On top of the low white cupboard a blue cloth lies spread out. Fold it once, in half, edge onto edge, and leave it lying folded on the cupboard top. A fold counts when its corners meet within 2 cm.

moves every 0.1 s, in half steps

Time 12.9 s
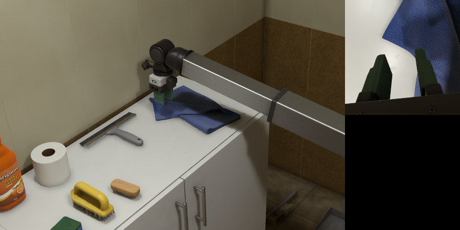C533 R478772691496600497563505577034e499728678

R461532499505492493500
R481528499503496497500
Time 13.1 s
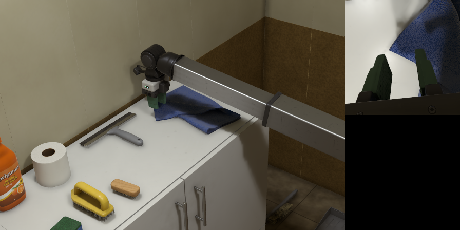C533 R473776691499600499561501580034e493731678

R494516498
hold
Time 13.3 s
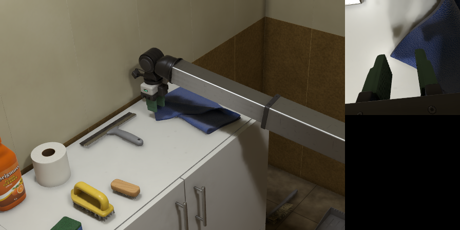C533 R472778691500600500560500580034e492733677

hold
R502500496500502500500
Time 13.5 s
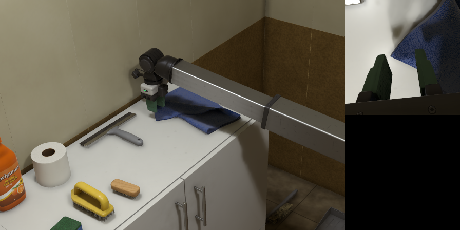C533 R472778691500600500560500580034e492733677

R509522489500514500500
R517542481500526500500
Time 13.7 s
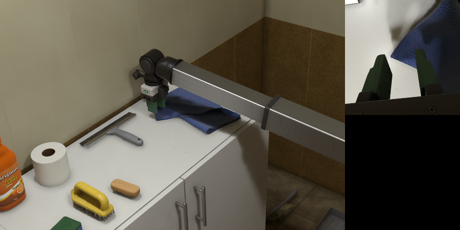C533 R473780690500600500563500577034e493736676

R516542483500524500500
R508530490500518500500
